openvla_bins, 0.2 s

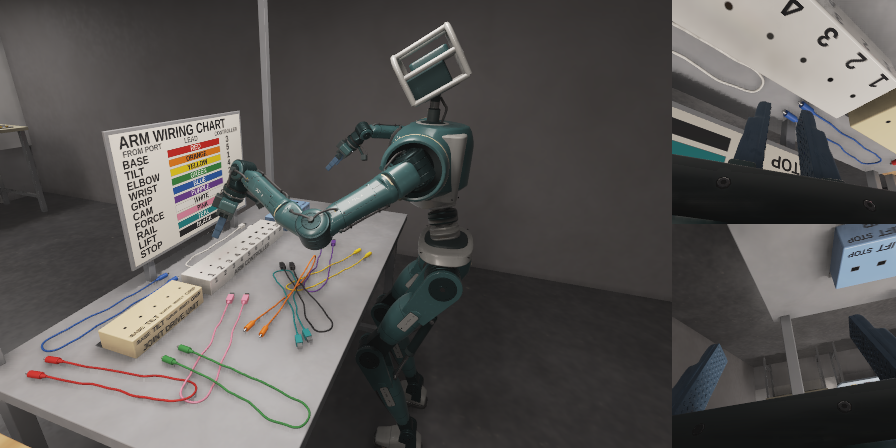R -13 -269 1652, -63 61 47, -31 36 -88, 110. L -361 24 1113, -45 85 28, 11 36 -92, 25. Base. Camera 598, 3 -92 -39

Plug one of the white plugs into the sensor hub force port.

128 128 128 128 128 128 255 97 139 145 129 110 128 52 128 128 128
